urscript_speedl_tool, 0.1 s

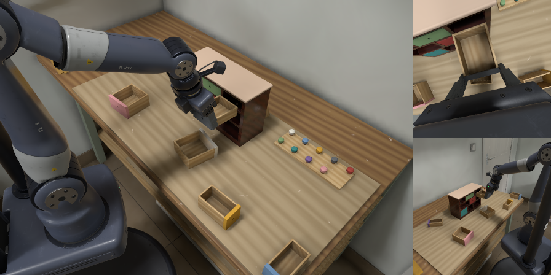R -4 571 630, 25 94 23, 67 1 -75, 73. Base. Camera 747, 1 72 69, 100 -1 0

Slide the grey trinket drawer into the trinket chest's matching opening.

speedl(in_tool([0.004, 0.000, 0.001, 0.00, 0.00, 0.00]), a=5)
rq_move(107)
set_base([0.000, 0.000, 0.00])
